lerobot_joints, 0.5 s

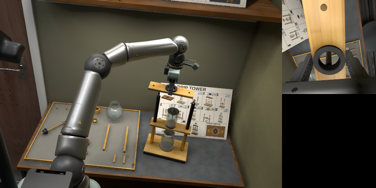R joints 4 49 -72 68 45 92 36, 506 -369 1192, 0 0 -100, -98 19 0, 59. Torso joints 586. Base. Camera -553 -210 1910, 81 -2 -59, 4 -100 8
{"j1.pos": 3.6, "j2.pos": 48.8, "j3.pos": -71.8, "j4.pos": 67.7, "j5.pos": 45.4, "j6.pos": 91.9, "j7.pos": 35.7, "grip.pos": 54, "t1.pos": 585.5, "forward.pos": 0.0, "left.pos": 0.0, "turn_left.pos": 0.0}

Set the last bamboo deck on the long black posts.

{"j1.pos": 8.4, "j2.pos": 51.0, "j3.pos": -69.5, "j4.pos": 64.9, "j5.pos": 46.6, "j6.pos": 91.0, "j7.pos": 34.5, "grip.pos": 45, "t1.pos": 585.7, "forward.pos": 0.0, "left.pos": 0.1, "turn_left.pos": 0.0}
